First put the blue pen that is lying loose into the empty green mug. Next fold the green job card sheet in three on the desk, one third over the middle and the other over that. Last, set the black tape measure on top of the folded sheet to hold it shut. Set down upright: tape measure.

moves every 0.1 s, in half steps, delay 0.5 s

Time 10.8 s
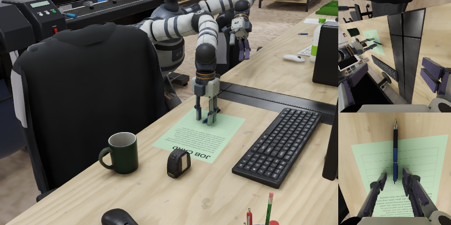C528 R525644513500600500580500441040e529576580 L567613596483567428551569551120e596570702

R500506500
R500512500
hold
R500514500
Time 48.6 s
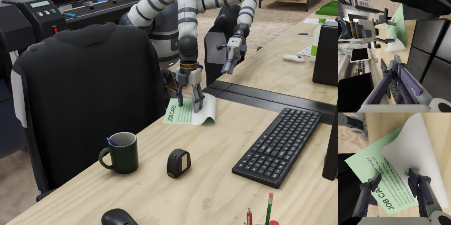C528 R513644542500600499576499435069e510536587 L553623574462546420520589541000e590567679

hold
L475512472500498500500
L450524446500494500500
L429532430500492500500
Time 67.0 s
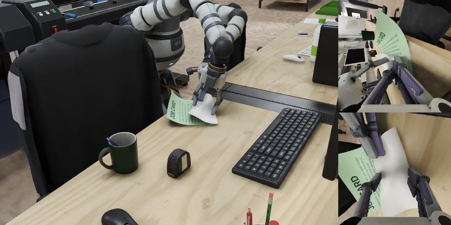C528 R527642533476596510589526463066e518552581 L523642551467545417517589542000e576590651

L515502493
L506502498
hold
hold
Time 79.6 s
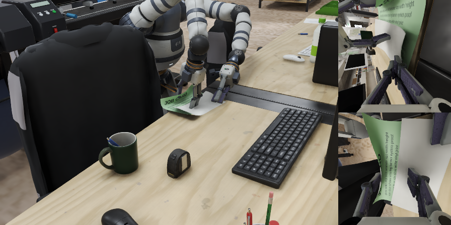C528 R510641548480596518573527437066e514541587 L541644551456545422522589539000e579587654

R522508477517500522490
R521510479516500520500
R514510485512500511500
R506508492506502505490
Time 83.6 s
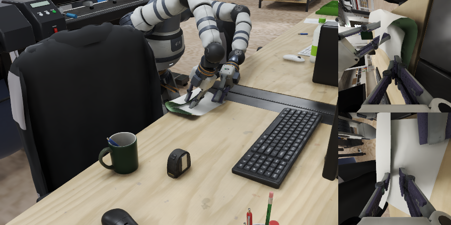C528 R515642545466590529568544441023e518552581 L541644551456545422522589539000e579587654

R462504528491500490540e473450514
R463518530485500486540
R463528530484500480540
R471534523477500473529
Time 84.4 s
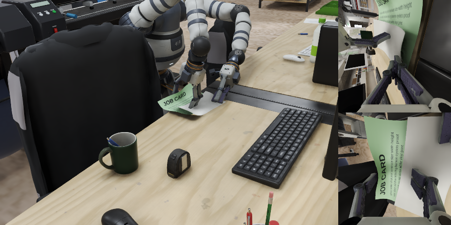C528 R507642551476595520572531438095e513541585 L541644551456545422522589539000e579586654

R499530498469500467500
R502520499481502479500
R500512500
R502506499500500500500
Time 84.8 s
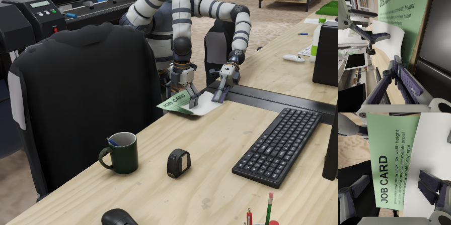C528 R505648553501600499576499435115e499529581 L541644551456545422522589539000e579586654

R500506500
hold
hold
R505498494501500504482
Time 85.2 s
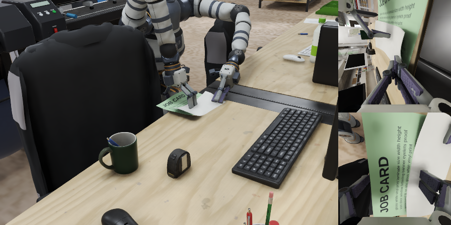C528 R505651553518597485573477436115e477530564 L541644551456545422522589539000e579586654

R508490491
R510490491
hold
R499500498503500503500
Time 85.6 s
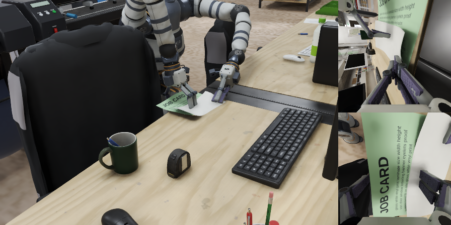C528 R505651553518597485574477436115e477530563 L541644551456545422522589539000e579586654

R496504501509502508500
R498496501518502520500
R500490500528500529500
R502484499532500536500
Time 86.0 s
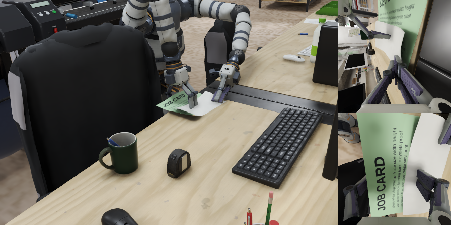C528 R506649551517597485574477437099e480528567 L541644551456545422522589539000e579586654

R500484500532500536500
R500490500523500527500
hold
R498504501
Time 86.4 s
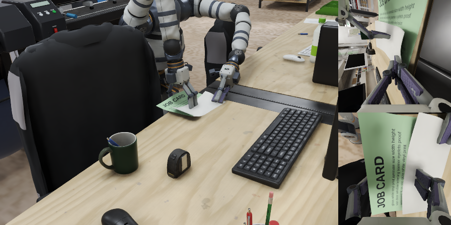C528 R506647552508599493575490435098e493527578 L541644551456545422522589539000e579586654

hold
hold
R508498491512500511490
R518490484518500520490
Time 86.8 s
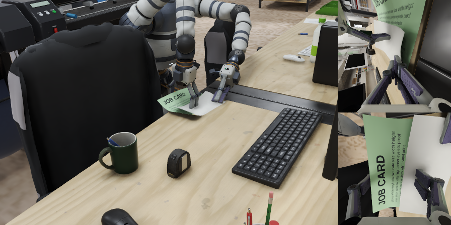C528 R506644551491599507575511435098e508534588 L541644551456545422522589539000e579586654

R518490482516500520490
hold
hold
R496502501502500501490
R498504501502500501490
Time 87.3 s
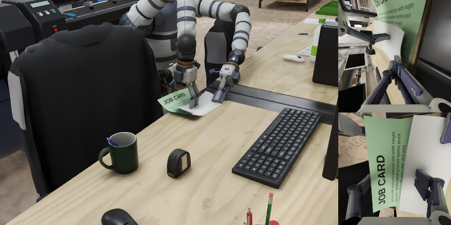C528 R507644551490599509575513435098e509535588 L541644551456545422522589539000e579586654

R496506501501502502490
R496506501501502502500
hold
hold
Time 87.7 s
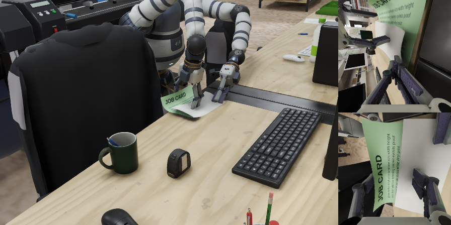C528 R509642549482597515574523437088e513539588 L541644551456545422522589539000e579586654

hold
hold
hold
R491494505507500508490
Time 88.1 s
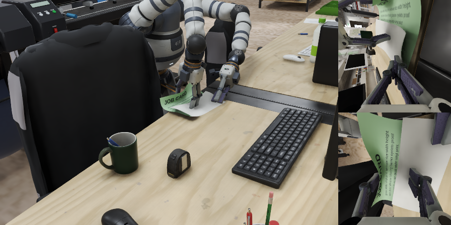C528 R509642549483597515574523436072e512539588 L541644551456545422522589539000e579586654

R486482508510500512490e497498497
R484476511513500515490e493492496
R486476510510500514500e489492491
R488480510510500512500e496498495
R493480504509500510490
R501478498509500510490
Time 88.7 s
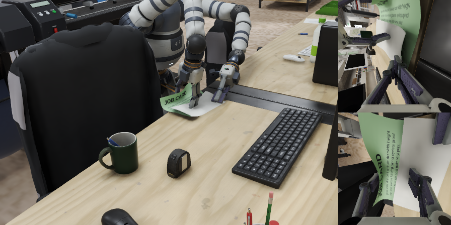C528 R508641550480596518573527437071e512539588 L541644551456545422522589539000e579586654

R510474491509500510490
R516472485509500510460
R513480488506500507460
R507492494503500503471
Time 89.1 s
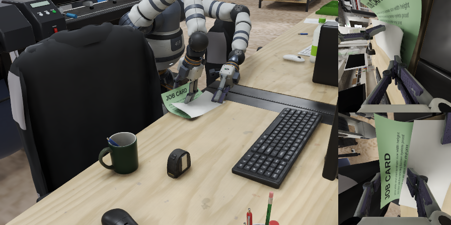C528 R506636552473593523570536439052e511538587 L541644551456545422522589539000e579586654

hold
hold
L500500500500500500500
hold
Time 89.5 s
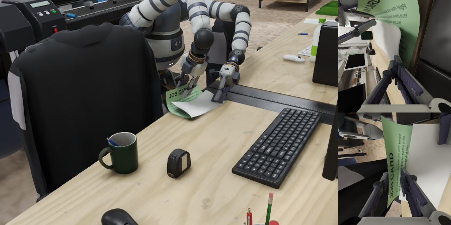C528 R508631550468590528568543441018e512539586 L541644551456545422522589539000e579586654

hold
hold
R500500500
hold
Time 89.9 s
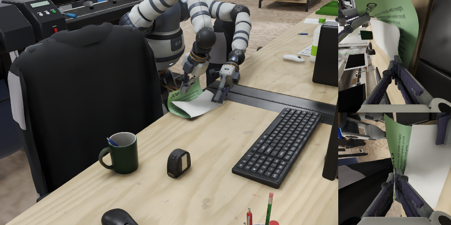C528 R508631550467590528568543441001e512540586 L541644551456545422522589539000e579586654

hold
R501498498502500501500
R518490484509500510500
R536482468516500518500
R553494455519500521500
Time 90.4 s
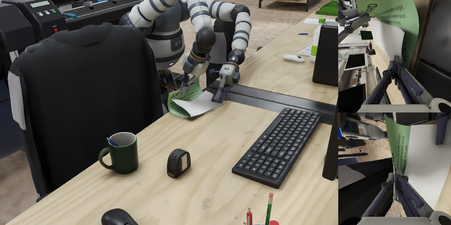C528 R508631549467590528568543441001e512539586 L541644551456545422522589539000e579586654

R559514447515500516500
R557542447
R551554453499500498500
R533544471
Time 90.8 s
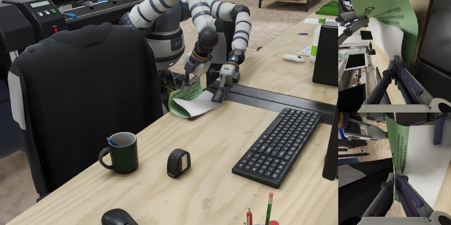C528 R510629548464588531567547442001e512541585 L541644551456545422522589539000e579586654

hold
hold
hold
R504506499
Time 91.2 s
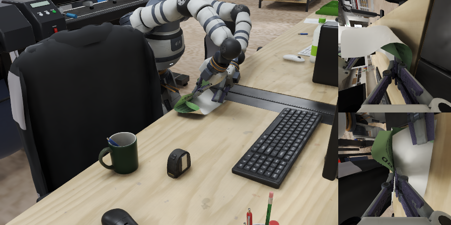C528 R522633538455581538561559447002e515562570 L541643551456545422522589539000e579586654

hold
hold
R508506498499492496500 L500504500
R516506497498478494500 L500508500
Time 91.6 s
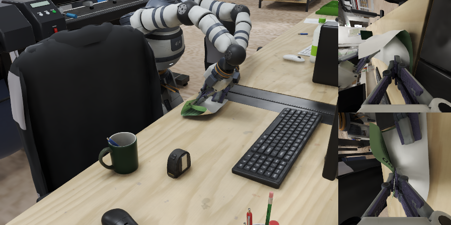C528 R524636536456582537562557446001e515565568 L541644551456545422522589539000e579586654

R524508495498468494500
R527510494498462494500 L500510500
R528512489498468492500
R532514488497476489500
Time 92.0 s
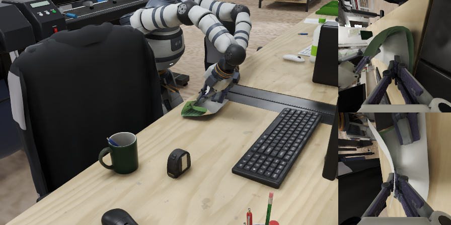C528 R524636536457583536563556446001e515564568 L541644551456545422522589539000e579586654

R531522486492488481500
R530526489488496474500
R523520493491500476500
L493508498
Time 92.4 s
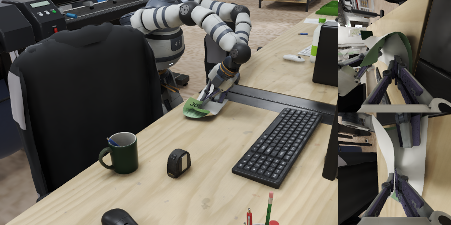C528 R528637535452584525574554460001e518566571 L541644551456544422522590539000e579587655

hold
hold
hold
R510512499495490483500
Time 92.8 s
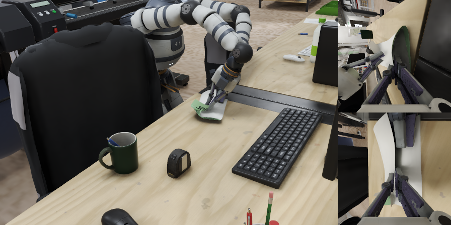C528 R531640533458589518581546463002e518565572 L542644551457544422522590539000e579587655

R511514501491476471500
R511518501486474460500
R509522502484480455500
R509526502485490450500
R507528502486496446500
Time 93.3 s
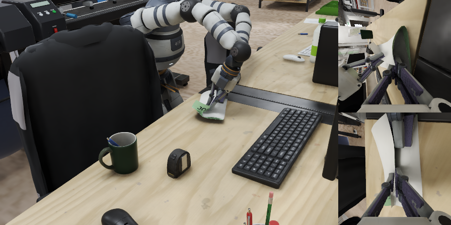C528 R532640533461590517583543463002e518562574 L541644551457545422522589539000e579587655

R506532500485500442500
R504534501485500442500
R505532503490500459500
R506520500496502478500
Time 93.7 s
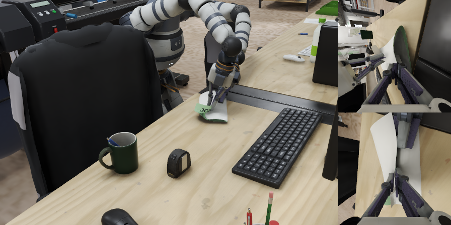C528 R533641533480598506594521474003e514548579 L541644552457545422522590539000e579587655

hold
R508516500
hold
L499502498
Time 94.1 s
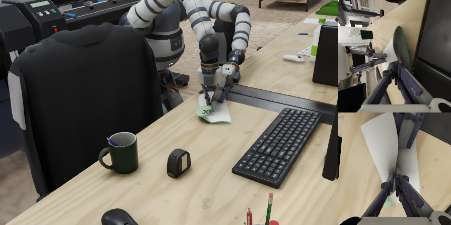C528 R532644533512599496596487476003e501536574 L541644552456544422522590539000e579587655

L506490500
L521470508
L541446519
L535434525
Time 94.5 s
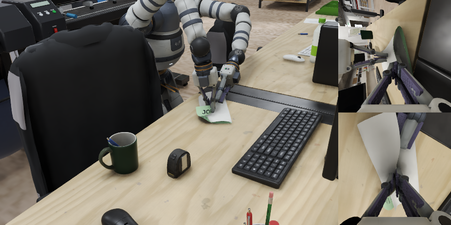C528 R532643533517598495595482476003e500536573 L541644552457545422522589539000e579587655

L508428520
L463444509
L420468499
L416508492
